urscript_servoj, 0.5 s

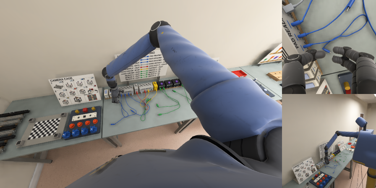R joints 93 2 -127 88 -53 3 18, 727 101 88, 1 -1 -100, -93 36 -1, 18, tips 0 -21 159, 15 20 160, -15 20 160. Torso joints 891. Base. Head -12 52. Camera 132 -18 899, 60 -13 -79, -21 -98 0
servoj([1.6248, 0.0418, -2.2245, 1.5397, -0.9313, 0.0554, 0.3064])
rq_move(225)
set_thumb([0.000, -0.021, 0.159])
set_index([0.015, 0.020, 0.160])
set_middle([-0.015, 0.020, 0.160])
set_torso([0.891])
set_base([0.000, 0.000, 0.0000])
set_head([-0.2085, 0.9072])

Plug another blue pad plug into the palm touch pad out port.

servoj([1.6473, 0.0323, -2.2457, 1.5403, -0.8982, 0.0830, -0.0428])
rq_move(224)
set_thumb([0.000, -0.021, 0.158])
set_torso([0.878])
set_base([0.000, 0.000, -0.0001])
